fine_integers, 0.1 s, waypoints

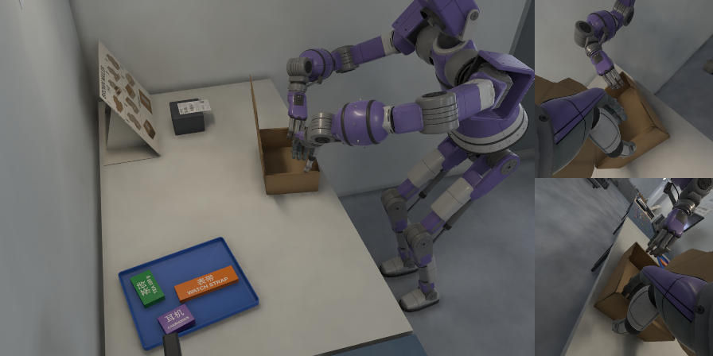R 529 -139 60, 17 -3 -98, 20 98 0, 44, tips 15 17 125, 21 76 125, 4 76 125, -12 76 122. L 577 91 110, 18 -2 -98, 13 99 0, 43, tips 15 -18 124, 21 -76 125, 4 -76 125, -13 -77 122. Base. Camera 1016 1231 1063, -21 -74 -64, -96 27 0
52946,-13923,5966,2955,29502,-216,4372,1470,1732,12469,2109,7582,12535,361,7627,12522,-1234,7626,12164,57715,9105,11047,1899,29555,-143,4297,1502,-1784,12410,2072,-7560,12525,408,-7601,12492,-1254,-7687,12206,0,0,0

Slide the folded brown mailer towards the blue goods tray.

52951,-13921,5924,2956,29508,-228,4391,1476,1738,12469,2064,7551,12506,359,7607,12517,-1232,7663,12159,57024,10339,6047,1850,29695,-189,4326,1513,-1752,12414,2070,-7580,12527,411,-7620,12497,-1256,-7668,12203,0,4,-1
